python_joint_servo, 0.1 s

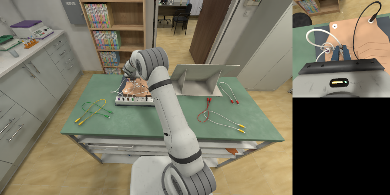R joints -24 47 82 -42 25 64, 763 249 89, 58 -5 -82, -9 -100 -1, 11. Torso joints 541. Base. Head 0 48. Camera 3 150 690, 67 0 -74, 0 -100 0
arm.servo_j([-0.423, 0.821, 1.431, -0.725, 0.433, 1.110])
arm.gripper.move(0.011)
torso.move(0.541)
base.move(0.000, 0.000, 0.000)
head.move(-0.001, 0.838)

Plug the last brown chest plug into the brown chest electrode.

arm.servo_j([-0.425, 0.815, 1.453, -0.747, 0.423, 1.135])
arm.gripper.move(0.000)
